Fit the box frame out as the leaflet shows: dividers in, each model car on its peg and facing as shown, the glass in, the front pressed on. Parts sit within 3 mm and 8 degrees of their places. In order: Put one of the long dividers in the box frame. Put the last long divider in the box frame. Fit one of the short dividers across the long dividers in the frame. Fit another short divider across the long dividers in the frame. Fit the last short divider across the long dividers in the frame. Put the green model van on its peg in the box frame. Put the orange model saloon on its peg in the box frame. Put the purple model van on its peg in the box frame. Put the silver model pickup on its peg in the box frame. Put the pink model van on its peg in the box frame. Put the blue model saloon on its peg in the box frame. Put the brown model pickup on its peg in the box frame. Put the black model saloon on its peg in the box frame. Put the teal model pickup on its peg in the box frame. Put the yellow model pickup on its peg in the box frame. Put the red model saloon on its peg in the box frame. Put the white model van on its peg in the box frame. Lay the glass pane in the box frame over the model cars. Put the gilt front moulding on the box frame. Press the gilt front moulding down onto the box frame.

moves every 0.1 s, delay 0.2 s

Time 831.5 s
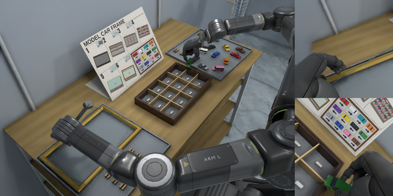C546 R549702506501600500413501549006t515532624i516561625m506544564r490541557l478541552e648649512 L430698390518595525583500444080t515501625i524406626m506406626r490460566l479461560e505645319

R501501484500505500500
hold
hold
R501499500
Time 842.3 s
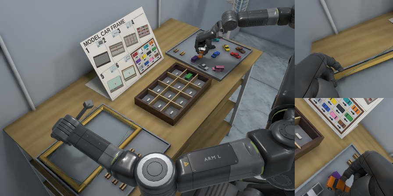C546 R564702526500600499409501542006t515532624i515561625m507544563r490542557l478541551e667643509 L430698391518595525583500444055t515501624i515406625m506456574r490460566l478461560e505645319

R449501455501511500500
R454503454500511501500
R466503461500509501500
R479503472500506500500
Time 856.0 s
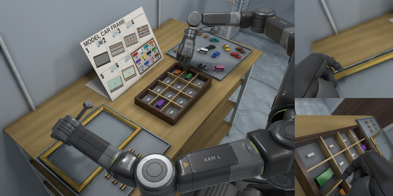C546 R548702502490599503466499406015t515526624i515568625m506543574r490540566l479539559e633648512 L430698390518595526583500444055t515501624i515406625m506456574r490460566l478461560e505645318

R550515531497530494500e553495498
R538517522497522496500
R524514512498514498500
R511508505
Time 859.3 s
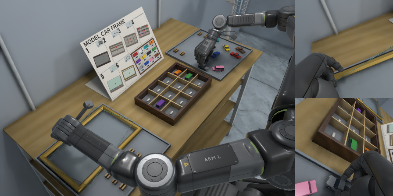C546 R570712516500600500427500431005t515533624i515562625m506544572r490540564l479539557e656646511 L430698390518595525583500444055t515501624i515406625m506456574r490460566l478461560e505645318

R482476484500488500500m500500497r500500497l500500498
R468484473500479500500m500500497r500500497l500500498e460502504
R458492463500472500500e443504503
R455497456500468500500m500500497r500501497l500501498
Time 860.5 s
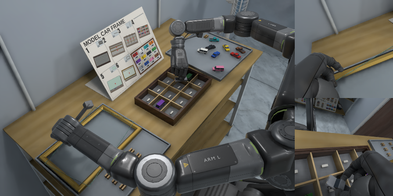C546 R534702472500600500522500402005t515533624i515562625m507545563r490542557l478541551e598649499 L430698390518595526583500444055t515501624i515406625m506456574r490460566l478461560e505645318

R483500436500466500500e450498451
R487502439500468500500e456497450
R492502452500475501500
R496503467500483501500
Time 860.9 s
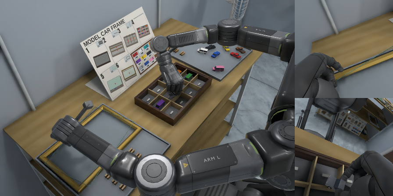C546 R526702449500600500560500420005t515533624i515562625m507546563r490542556l478541551e582649485 L430698390518595526583500444055t515501624i515406625m506456574r490460566l478461560e505645318

R500501485500492500500
R501500495500497500500
hold
hold
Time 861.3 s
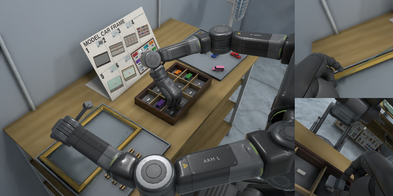C546 R523704435500600500579500438005t515533624i515562625m507546563r490542556l478541551e573649473 L430698390518595526583500444055t515501624i515406625m506456574r490460566l478461560e505645318

hold
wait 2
R502499501
hold
R502499501
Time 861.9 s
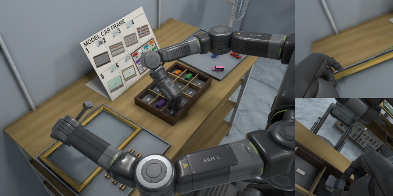C546 R523704435500600500579500438005t515533624i515562625m507546563r490542556l478541551e573649473 L430698390518595526583500444055t515501624i515406625m506456574r490460566l478461560e505645318

hold
hold
R502505501499501500500
R502512502498501500500
R502516503498501500500
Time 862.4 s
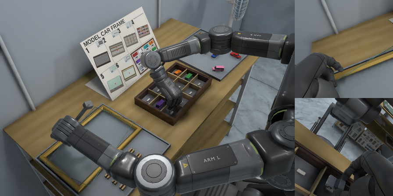C546 R523704435500600500579500438005t515533624i515562625m507546563r490542556l478541551e573649473 L430698390518595526583500444055t515501624i515406625m506456574r490460566l478461560e505645318

R502516501
R501514500
R501510500500500501500
R502507500
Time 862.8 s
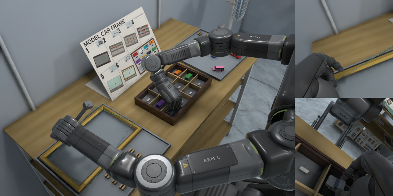C546 R524710435500600498578499437005t515533624i515562625m507546563r490542556l478541551e573653472 L430698390518595526583500444055t515501624i515406625m506456574r490460566l478461560e505645318

R502505501
hold
R501501500
hold
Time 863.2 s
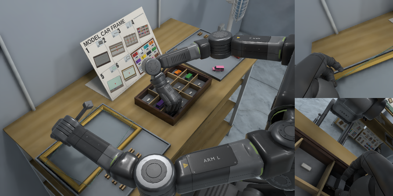C546 R524713435500600498578499437005t515533624i515562625m507545563r490542556l478541551e574655472 L430698390518595526583500444055t515501624i515406625m506456574r490460566l478461560e505645318

hold
hold
R502500500t501506498i501494498
R502501500t500501500i500499500
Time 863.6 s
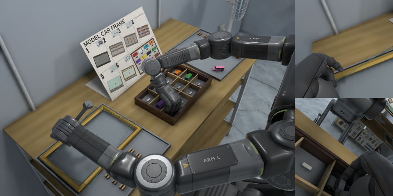C546 R523714435500600498578499437005t515533624i515562625m507545563r490542556l478541551e573655472 L430698390518595526583500444055t515501624i515406625m506456574r490460566l478461560e505645318

R502500500t500499500i500501500
Rt500499500i500502500
R502499500t500498500i500503500
R502498500t500498500i500504500
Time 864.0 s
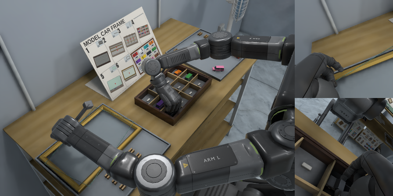C546 R523714435500600498578499437008t515531624i515562625m507545563r490542556l478541551e574655472 L430698390518595526583500444055t515501624i515406625m506456574r490460566l478461560e505645318

R502493500t500497500i500506500
R502485500t500496500i500507500e499490502
R502476502500501500500
R504472507500502500500t500497500m500499502r500499502l500499501
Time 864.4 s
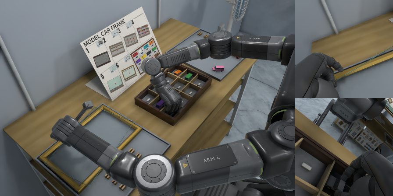C546 R524711435500600498578499437012t515529624i516566624m507545563r490542556l478541551e574653473 L430698390518595526583500444055t515501624i515406625m506456574r490460566l478461560e505645318

R509477521500506500500i499499501m500498506r500499504l500499503
R515485536500510500500m500498507l500499503
R522493549500514500500m500499507r500499506l501499505e532497540
R527497555500516500500m500500502r500499505e539497543
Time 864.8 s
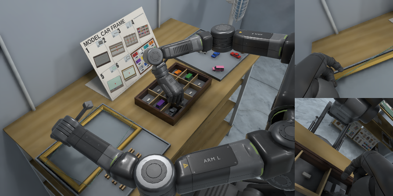C546 R526703443499600498573499432015t515526624i515568625m507543568r490541559l478540553e578649481 L430698390518595526583500444055t515501624i515406625m506456574r490460566l478461560e505645318

R532498557500517500500m500500502r500499505l500500503e545498542
R534499556500517500500m500500502r500500502l500500502e547499537
R536499554500517499500r500500502l500500502e551498533
R539500552501517499500m499500502r500500501
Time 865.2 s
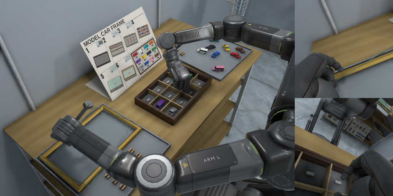C546 R538702465499600498556499417014t515526624i515568626m507543571r490540565l478540558e596648498 L430698390518595526583500444055t515501624i515406625m506456574r490460566l478461560e505645318

R542500550501517499500m499501502
R544499548500517500500
R547499546500517500500e557495517
R549499543500517499500e557493513
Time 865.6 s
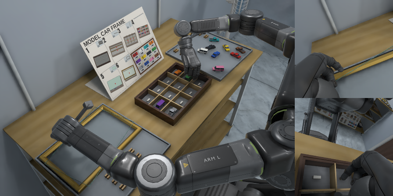C546 R554702485499600499534500406014t515526624i515568626m506543574r490540566l478540559e618648508 L430698390518595526583500444055t515501624i515406625m506456574r490460566l478461560e505645318

R550500540500517499500e556492509
R552502538500517499500
R551508534501516500500
R548514529501515500500
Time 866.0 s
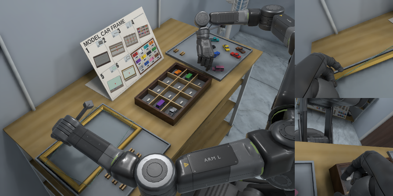C546 R574703502500600499511500401015t515526624i515568626m506544574r490540566l478540559e642645512 L430698390518595526583500444055t515501624i515406625m506456574r490460566l478461560e505645318

R536516520500511499500
R523513512500507499500
R510507505
hold
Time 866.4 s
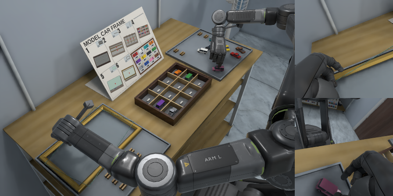C546 R588708510500600500496500400015t515526624i515568626m506544574r490540566l478540559e655645511 L430697390517595526583500444055t515501624i515406625m506456574r490460566l478461560e505645318

hold
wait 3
R500499498
hold
hold
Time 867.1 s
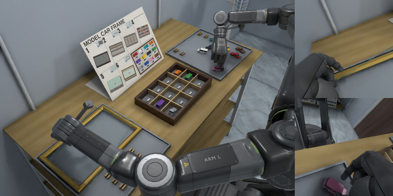C546 R589709511500600500494500400015t515526624i515568626m506544574r490540566l478540559e657645511 L430698390518595525583500444055t515501624i515406625m506456574r490460566l478461560e505645318

R500499499
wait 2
R501503500
R501506500
R500508499
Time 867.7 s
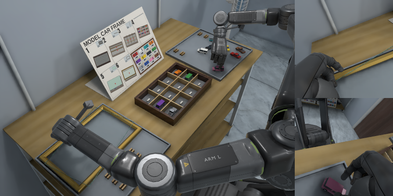C546 R589709511500600500494500400015t515526624i515568626m506544574r490540566l478540559e657645511 L430698390518595525583500444055t515501624i515406625m506456574r490460566l478461560e505645318

R500508499
hold
hold
hold
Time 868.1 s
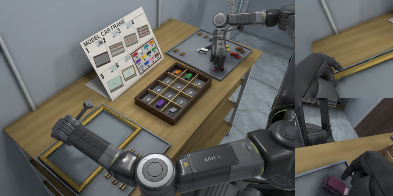C546 R589712511500600500494500400015t515526624i515568626m506544574r490540566l478540559e656646511 L430698390518595525583500444055t515501624i515406625m506456574r490460566l478461560e505645318

R501499499t500502500i500496500
R501500499t500504500i500494500
Ri501494500
R500501500t500504501i500495500
Rt500503501i500497500
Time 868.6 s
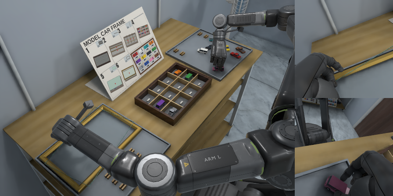C546 R589713511500600500494500400010t515528624i515563626m506544574r490540566l478540559e656646511 L430698390518595525583500444055t515501624i515406625m506456574r490460566l478461560e505645318

Rt501500500i500497499
Rt500505498i501492498m500500499r500500499
R501498499t501510496i502488496m500500497r500500497l500500498
R501492499t501512496l501500497
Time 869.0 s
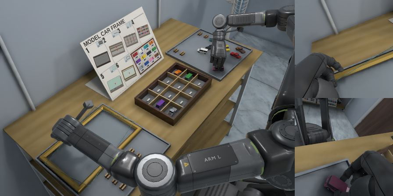C546 R589713511500600500494500400008t515529625i515560626m506544574r490540566l478540559e656646511 L430698390518595525583500444055t515501624i515406625m506456574r490460566l478461560e505645318

R501484499t501514496i502487496m500500497r500500497
R499475499500502501500i502487495m500500497r500500497l501501498
R494471498500506500500m500500497r500500497l500500498
R483477494500517500500m500500497r500500497l500500498
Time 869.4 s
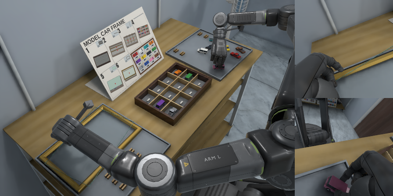C546 R589710511500600500494500400006t515530624i516559625m506544571r490540563l479540556e656646511 L430698391518595525583500444055t515501624i515406625m506456574r490460566l478461560e505645318

R472487490500528500500i502488496m500500497r500500497l500500498e502494500
R465495486500537500500t502514496m500500497l500501498
R462497482500541500500
R462498477500543501500m500500497r500501498l500501498
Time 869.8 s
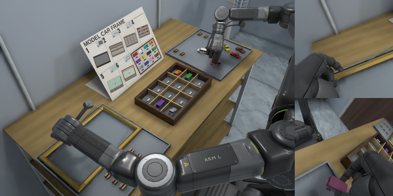C546 R579702508501600500461501408006t515530624i516559625m506544567r490540559l479540553e658643511 L430698390518595525583500444055t515501624i515406625m506456574r490460566l478461560e505645319

R463499475500543501500
R468499473500540501500
R473499473500537501500m500501498r499501499
R476499472500534501500
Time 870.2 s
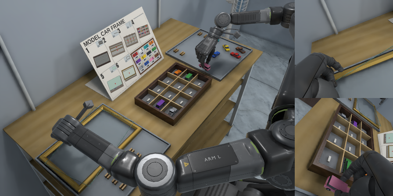C546 R565702499501600500417501444006t515531624i516559625m506544564r490541557l478541551e659643511 L430698390518595525583500444055t515501624i515406625m506456574r490460566l478461560e505645318

R479499471500532501500
R482499471501531501500r500502499
R483498469501533501500e477517501
R484498467500535501500e470526500
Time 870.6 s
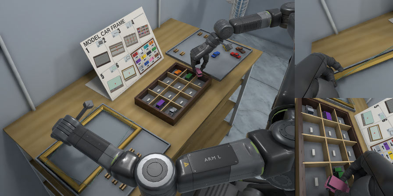C546 R556702488501600500401501486007t515531624i516559625m506545562r490542556l478541551e654644512 L430698390518595525583500444055t515501624i515406625m506456574r490460566l478461560e505645319

R485500464500538501500
R486500461500541501500
R489500463501538501500
R493501470501530501500
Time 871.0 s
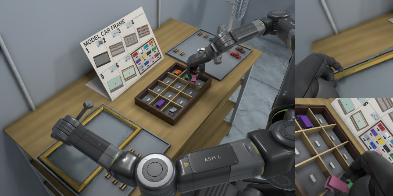C546 R550703474500600499406500535007t515531624i516559625m506545562r490543556l478541551e638654511 L430698390518595525583500444055t515501624i515406625m506456574r490460566l478461560e505645319

R497502481501519500500
R500501491500509499500
hold
hold
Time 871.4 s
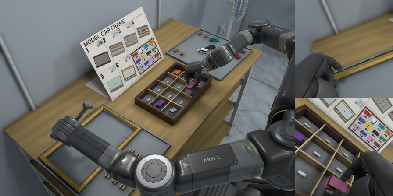C546 R547703465499600500421499561007t515531624i516559625m506545562r490543556l478541551e623661507 L430698390518595526583500444055t515501624i515406625m506456574r490460566l478461560e505645318

hold
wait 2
R501500501
R502500501
R502500501
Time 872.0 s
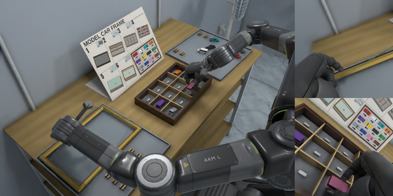C546 R547703465500600500421500561007t515531624i516559625m506545562r490543556l478541551e623661507 L430698390518595526583500444055t515501624i515406625m506456574r490460566l478461560e505645318

hold
hold
R501505501501501503500
R501512502501502506500
R502516502
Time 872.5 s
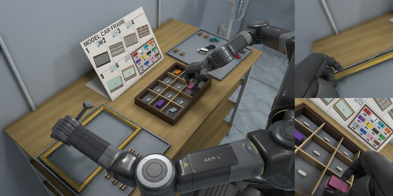C546 R548703466500600500421500561007t515531624i516559625m506545562r490543556l478541551e623661507 L430698390518595526583500444055t515501624i515406625m506456574r490460566l478461560e505645318

R502516501
R501514500
R501511500
R501507500
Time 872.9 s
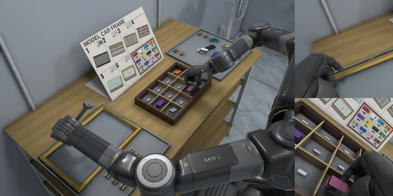C546 R548709466495600501422496563007t515531624i516559625m506545562r490543556l478541551e626664506 L430698390518595526583500444055t515501624i515406625m506456574r490460566l478461560e505645318

R501505500
R501503500
hold
hold
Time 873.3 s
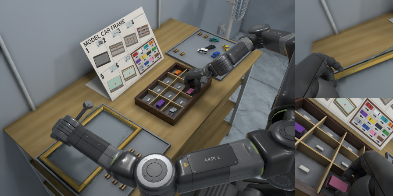C546 R548713466495600501422495563007t515531624i516559625m506545562r490543556l478541551e627666506 L430698390518595526583500444055t515501624i515406625m506456574r490460566l478461560e505645318

Rt501507498i501494498
R501501500t500499500i500499500
Ri500501500
R501500500t500498500i500501500
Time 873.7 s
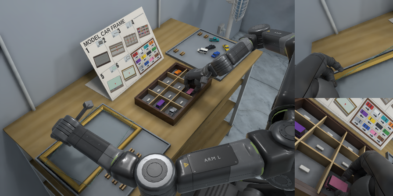C546 R547713466495600501422496563007t515530624i516560626m506545562r490543556l478541551e627666506 L430698390518595526583500444055t515501624i515406625m506456574r490460566l478461560e505645319

Rt500498500i500502500
R502499500t500497500i499503500
R502494499t500494500i499507500m500499504r500499504l500499502e499495502
R502487500t500493501i499508500m500500505l501498505
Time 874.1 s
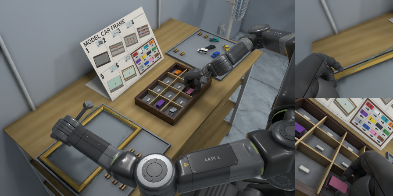C546 R547713466495600501422496563009t515529624i516561626m506545562r490543556l478541551e627666506 L430698390518595526583500444055t515501624i515406625m506456574r490460566l478461560e505645319

R502478502t501493501i500505500m500499504r500498507
R505473507i500501500m500498505l500499502
R512477520500501500500t500502500m500498505r500501503l500500502
R520485533m500500503r500500502
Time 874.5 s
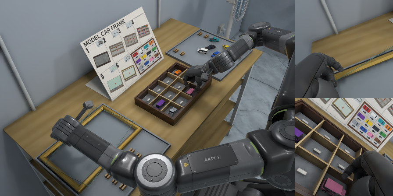C546 R548706467495600501422495563019t515522625i515569626m506544568r490541563l479539556e627662507 L430698390518595526583500444055t515501624i515406625m506456574r490460566l478461560e505645318

R527493545500502499500t500504500m500500502r500500502
R531497552m500500502l500500502e557475506
R532499555500502499500m500500502r500499501e560473503
R532499556500502499500m500500502r500499501
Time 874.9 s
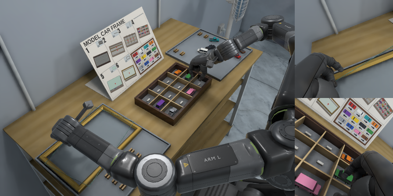C546 R556702481496600501423496564015t515525625i515569626m506543571r490541565l478539557e639657510 L430698390518595526583500444055t515501624i515406625m506456574r490460566l478461560e505645318

R532499555499502499500m500501502l501500501
R532499555499502499500
R531499555500502499500
R531499554500502499500
